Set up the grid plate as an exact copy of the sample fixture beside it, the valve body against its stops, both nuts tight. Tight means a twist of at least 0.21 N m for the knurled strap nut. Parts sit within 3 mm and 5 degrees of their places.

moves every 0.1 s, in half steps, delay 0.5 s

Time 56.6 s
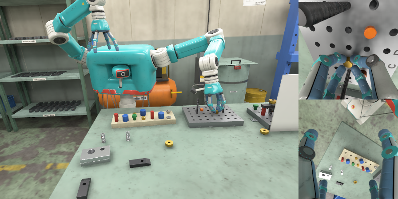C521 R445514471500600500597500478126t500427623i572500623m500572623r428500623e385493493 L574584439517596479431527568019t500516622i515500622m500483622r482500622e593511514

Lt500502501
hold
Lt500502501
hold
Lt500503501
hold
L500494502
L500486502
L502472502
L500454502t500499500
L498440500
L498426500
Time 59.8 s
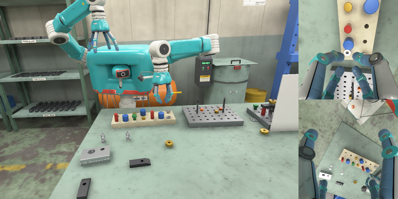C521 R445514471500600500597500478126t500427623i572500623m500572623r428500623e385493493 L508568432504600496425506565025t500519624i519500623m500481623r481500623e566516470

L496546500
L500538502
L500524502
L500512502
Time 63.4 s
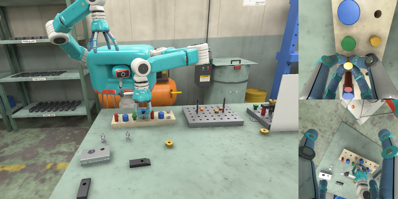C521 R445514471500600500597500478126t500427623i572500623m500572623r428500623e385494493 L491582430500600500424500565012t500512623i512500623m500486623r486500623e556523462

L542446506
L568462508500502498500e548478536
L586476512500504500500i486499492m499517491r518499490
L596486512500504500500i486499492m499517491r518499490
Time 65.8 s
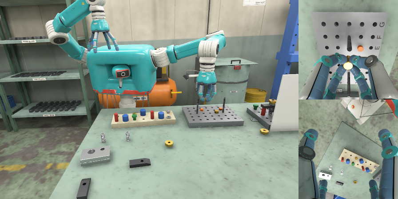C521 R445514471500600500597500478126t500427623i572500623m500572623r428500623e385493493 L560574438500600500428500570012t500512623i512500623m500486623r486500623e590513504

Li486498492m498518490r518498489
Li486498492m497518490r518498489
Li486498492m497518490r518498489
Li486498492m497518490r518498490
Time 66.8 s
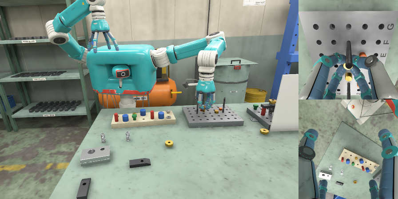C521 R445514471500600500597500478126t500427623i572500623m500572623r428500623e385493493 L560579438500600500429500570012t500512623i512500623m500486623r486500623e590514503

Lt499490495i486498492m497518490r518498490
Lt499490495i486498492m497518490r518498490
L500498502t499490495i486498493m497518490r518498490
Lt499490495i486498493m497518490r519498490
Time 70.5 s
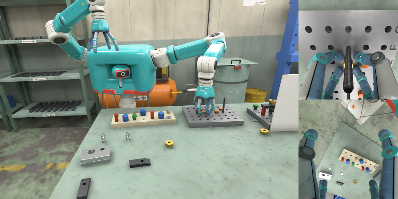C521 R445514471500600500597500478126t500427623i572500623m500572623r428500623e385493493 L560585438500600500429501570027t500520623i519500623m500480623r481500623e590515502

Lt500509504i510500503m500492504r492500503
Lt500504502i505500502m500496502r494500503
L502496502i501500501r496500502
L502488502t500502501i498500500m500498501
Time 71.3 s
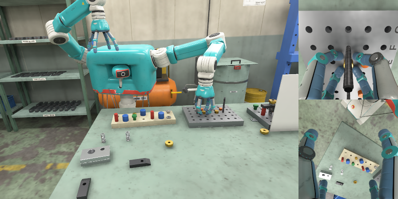C521 R445514471500600500597500478126t500427623i572500623m500572623r428500623e385493493 L560585438500600500429501570027t500520624i521500624m500480624r480500624e590515502

L488418500m500501500r502500499
L460442502
L430472504e486496472
L410492506500502500500
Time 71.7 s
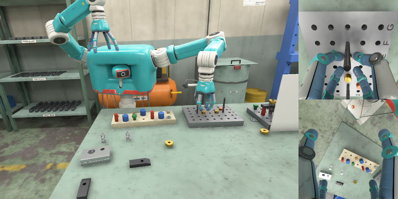C521 R445514471500600500597500478126t500427623i572500623m500572623r428500623e385493493 L560576438500600500429501570026t500520624i519500623m500480623r479500624e590514504

L400498504
L400502504500502500500
L400502504
L398502506500504500500
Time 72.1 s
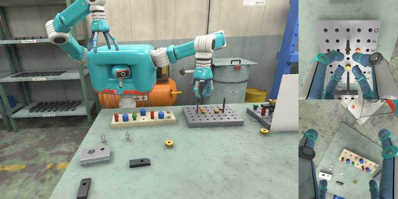C521 R445514471500600500597500478126t500427623i572500623m500572623r428500623e385494493 L552564439500600500429500570024t500519623i519500623m500481623r481500623e589512501

L400502506
L400502506500502502500
L400502506500502502500
L400504504
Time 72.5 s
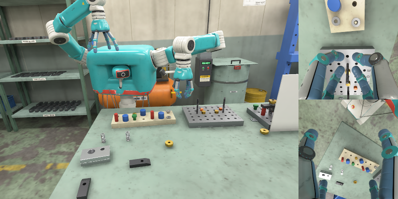C521 R445514471500600500597500478126t500427623i572500623m500572623r428500623e385494493 L530565439501600500430501572024t500519623i519500623m500481623r481500623e582513489

L398504504500502500500
L404506506e428500448
L414510508500502502500
L432520506498504502500
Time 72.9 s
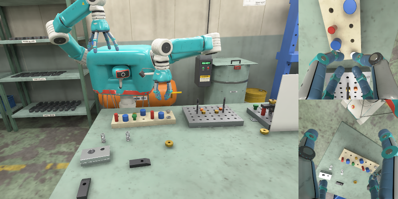C521 R445514471500600500597500478126t500427623i572500623m500572623r428500623e385494493 L508566440501600500432500573024t500519623i519500623m500481623r481500623e571515475

L454532500
L474542498
L490548500
L500540502
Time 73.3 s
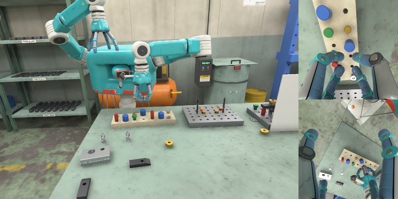C521 R445514471500600500597500478126t500427623i572500623m500572623r428500623e385493493 L487568441500600500433500574024t500519623i519500623m500481623r481500623e556516463

L502526502
L500512502
hold
hold
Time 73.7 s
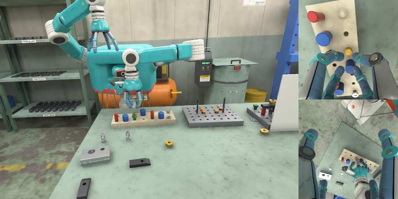C521 R445514471500600500597500478126t500427623i572500623m500572623r428500623e385493493 L480579440500600500434500575024t500519623i519500623m500481623r481500623e550521459

hold
hold
L500502500
L500510500
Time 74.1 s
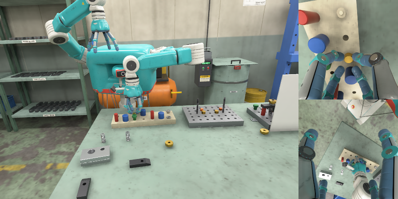C521 R445514471500600500597500478126t500427623i572500623m500572623r428500623e385493493 L480582440500600499434501575024t500519623i519500623m500481623r481500623e550523459

L500512502
L500510504
L500506504
L500500502
hold
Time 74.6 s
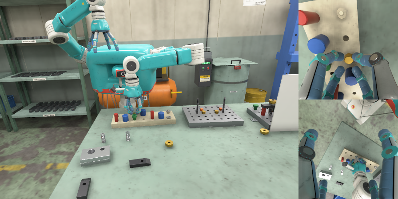C521 R445514471500600500597500478126t500427623i572500623m500572623r428500623e385493493 L480583440500600499434501575024t500519623i519500623m500481623r481500623e550523459

hold
Lt500495500i494500500m500505500r505500500
hold
Lt500495500i494500500m500505500
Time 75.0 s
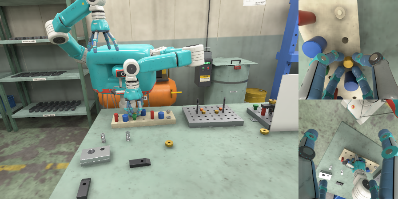C521 R445514471500600500597500478126t500427623i572500623m500572623r428500623e385493493 L480585440500600499434501575024t500519623i519500623m500481623r481500623e550525458

Lt500495500i494500500m500506500r505500500
Lt500500499i499500499m500506500r505500500
Lt500496498i493500497m500505497r505500498
Lt500490494i485500491m500514491r513500492
Lt500487494i481500490m500516490r516500490
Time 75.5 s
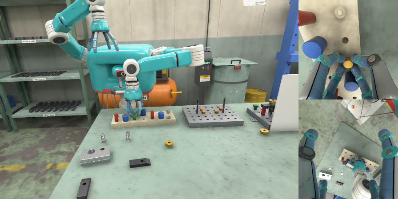C521 R445514471500600500597500478126t500427623i572500623m500572623r428500623e385493493 L480585440500600499434501575015t500514624i514500624m500485624r485500623e550525458

Lt500489494
Li483500490
hold
hold
L500486502
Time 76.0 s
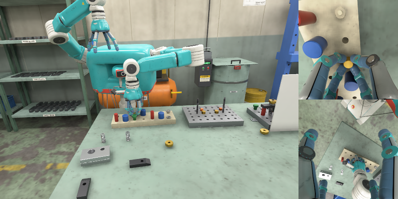C521 R445514471500600500597500478126t500427623i572500623m500572623r428500623e385493493 L480585440500600499434501575013t500513623i513500623m500487623r487500623e550525458

L498476502
L498470502
L500468502
L502458502
L502448502
L504436500e500466508
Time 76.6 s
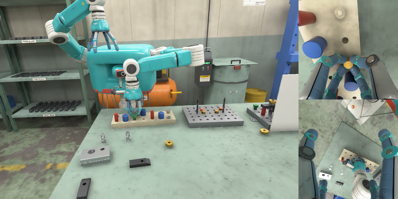C521 R445514471500600500597500478126t500427623i572500623m500572623r428500623e385493493 L480583440500600499434501575012t500513623i513500623m500487623r487500623e550524459

L508428500500498500500e502462510
L530436498502492500500
L554450496500484500500
L576472494500478500500
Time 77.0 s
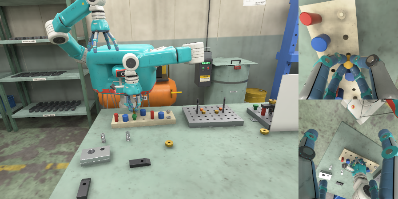C521 R445514471500600500597500478126t500427623i572500623m500572623r428500623e385493493 L480575440500600499434501575012t500513623i513500623m500487623r487500623e550520459

L588486492500476500500
L594494490500474500500
L594494490500472500500
L594494490500472498500
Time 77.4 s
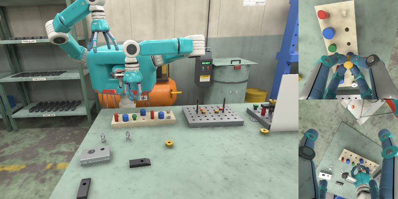C521 R445514471500600500597500478126t500427623i572500623m500572623r428500623e385493493 L485564440500600500431500572012t500513623i513500623m500487623r487500623e555513463

L594494490500474498500
L596492490500474500500
L598490492500472500500
L600492492500472500500
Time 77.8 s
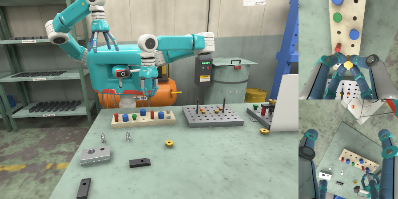C521 R445514471500600500597500478126t500427623i572500623m500572623r428500623e385493493 L504561438500600500418500558012t500513623i513500623m500487623r487500623e569513473

L598492490500474500500i484501491r515501491
L596492490500474498500
L596494490500474498500
L596494490500474500500
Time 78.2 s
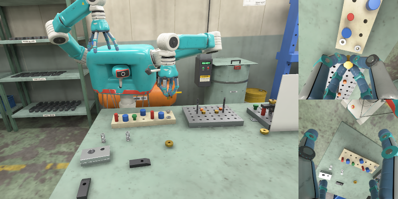C521 R445514471500600500597500478126t500427623i572500623m500572623r428500623e385493493 L525561435500600500408500539012t500513623i513500623m500487623r487500623e580513485

L594494490500474500500
L580498492500478498500
L558506496500482498500
L534520498498490500500
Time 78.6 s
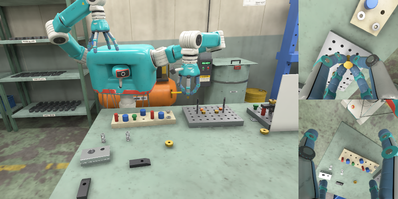C521 R445514471500600500597500478126t500427623i572500623m500572623r428500623e385493493 L549560433500600500402500518012t500513623i513500623m500487623r487500622e586512494

L516534500
L504542502
L500546502
L502548500
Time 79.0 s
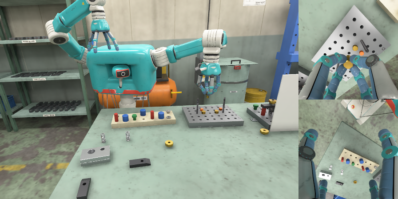C521 R445514471500600500597500478126t500427623i572500623m500572623r428500623e385493493 L566560431500600500400500501012t500513623i513500623m500487623r487500622e588512499

L502548500
L502538502
L500524502
L498510502
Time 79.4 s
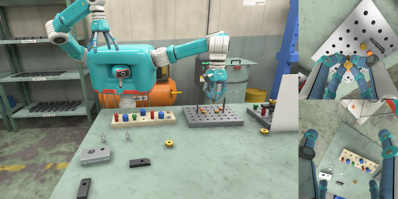C521 R445514471500600500597500478126t500427623i572500623m500572623r428500623e385493493 L568568431500600500400500500012t500513623i513500623m500487623r487500622e589514500

hold
hold
hold
L502500500i484501491r515501492
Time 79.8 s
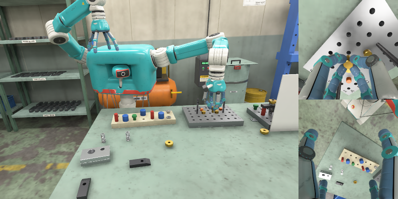C521 R445514471500600500597500478126t500427623i572500623m500572623r428500623e385493493 L568578431500600500400500500012t500513623i513500623m500487623r487500622e589515499

L502504500
L500504502i484501491r515501492
L500502502i484501491r515501492
Li484501491m501516491r515501492
Li484501491m501516491r515501492
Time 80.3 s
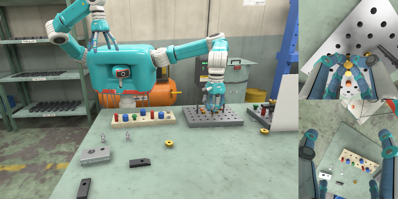C521 R445514471500600500597500478126t500427623i572500623m500572623r428500623e385493493 L568579431500600500400500500012t500513623i513500623m500487623r487500622e589516499

Li484501491m501516491r515501492
Li484501491m501516491r515501492
Li484501491m501516491r515501492
L500498502i484501491m501516491r515501492
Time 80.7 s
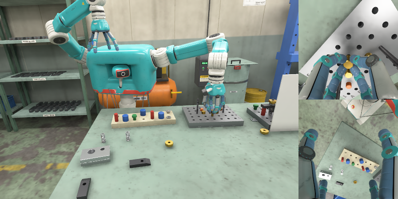C521 R445514471500600500597500478126t500427623i572500623m500572623r428500623e385493493 L568581431500600500400500500012t500513623i513500623m500487623r487500622e589516499

L498500502i484501491m501516491r515501492
L500500502i484502491m501516491r515501492
L500500502i484502491m501516491r515502492
Li484502491m501516491r515502492
Li484502491m501516491r515502492
Li484502491m501516491r515502492
Li484502491m501516491r515502492
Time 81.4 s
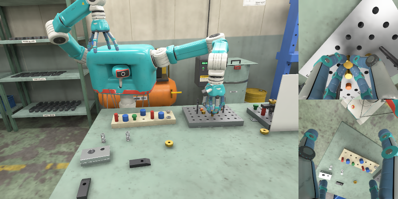C521 R445514471500600500597500478126t500427623i572500623m500572623r428500623e385493493 L568581431500600500400500500012t500513623i513500623m500487623r487500622e589516499

Li484502491m501516491r515502492
L500500500i484502491m501516491r515502492
L500504502i484502491m501516491r515502492
L500508502i484502491m501516491r515502492
L498508502i484502491m501516491r515502492
L498508502i484502491m501516491r515502492
L500506502t500490495i484502491m501516491r515502492
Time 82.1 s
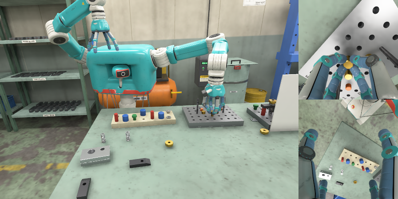C521 R445514471500600500597500478126t500427623i572500623m500572623r428500623e385493493 L568582431500600500400500500012t500513623i513500623m500487623r487500622e589516499

Li484502491m501516491r515502492
Li484502492m501516491r515502492
Lt500488494i482502490m501518489r517502490
Lt500490495i484502491m501516491r515502492
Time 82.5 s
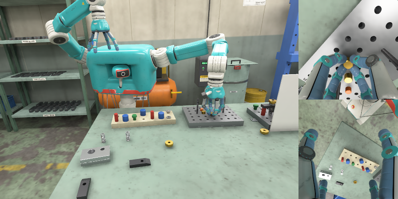C521 R445514471500600500597500478126t500427623i572500623m500572623r428500623e385493493 L568585431500600500400500500012t500513623i513500623m500487623r487500622e589517499

Lt500492496i488502494m501512494r511501494
L500498500t500497499i496501498m500504498r504501498
Lt500501500i501500500m500499500r499500500
Lt500502500i502500500m500498500r498500500
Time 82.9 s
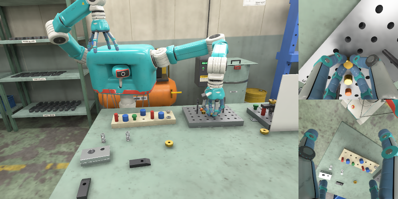C521 R445514471500600500597500478126t500427623i572500623m500572623r428500623e385493493 L568585431500600500400500500012t500513623i513500623m500487623r487500622e589517499

Lt500503500i503500500m500497500r497500500
Lt500504500i504500500m500497500r497500500
Li504500500m500497500r497500500
Lt500502500i504500500r498500500
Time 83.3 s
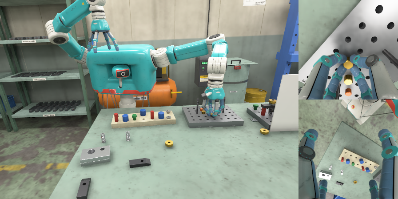C521 R445514471500600500597500478126t500427623i572500623m500572623r428500623e385493493 L568585431500600500400500500015t500514623i514500624m500486623r486500623e589517499

Lr499500500
Li501500500
hold
hold
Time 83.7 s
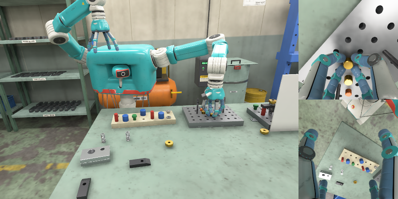C521 R445514471500600500597500478126t500427623i572500623m500572623r428500623e385493493 L568585431500600500400500500021t500518623i517500623m500483623r483500623e589517499

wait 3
Lm500499500
hold
hold
L500484502
L498470502
L500454502i501500500
L500440502r499500500
L498422500t500501500
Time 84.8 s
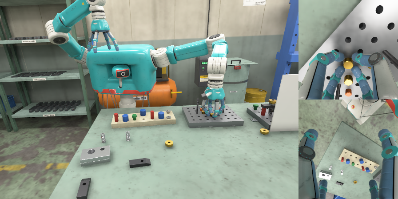C521 R445514471500600500597500478126t500427623i572500623m500572623r428500623e385493493 L568585431500600500400500500023t500518623i519500623m500482623r482500623e589517498

L492416502
L466436504500512500500
L438466502500524500500
L418490500502530500500
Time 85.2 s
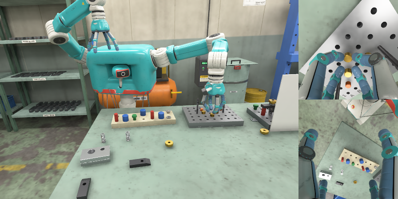C521 R445514471500600500597500478126t500427623i572500623m500572623r428500623e385493493 L568575431500600500400500500023t500518623i519500623m500481623r482500623e589515500

L416500500500530500500
L444500502500520500500
hold
hold
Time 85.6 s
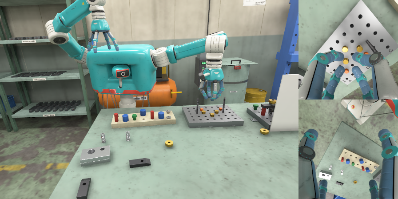C521 R445514471500600500597500478126t500427623i572500623m500572623r428500623e385493493 L560564431500600499400500509024t500519623i520500623m500481623r481500623e588514498

hold
L460502500500514500500t500504500i504500500m500495500r495500500
L418506500500528500500t500506500i505500500m500494500r494500500e476504460
L402506502500534500500t500505500
